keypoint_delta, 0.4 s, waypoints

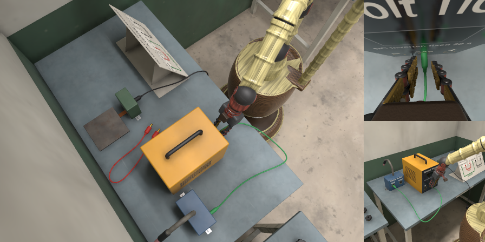R 118 1235 398, -30 93 -21, -58 0 81, 31. Base. Camera 2136, -3 94 34, 100 4 0

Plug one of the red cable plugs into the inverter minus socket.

R495459530487501507507504519 B500501500
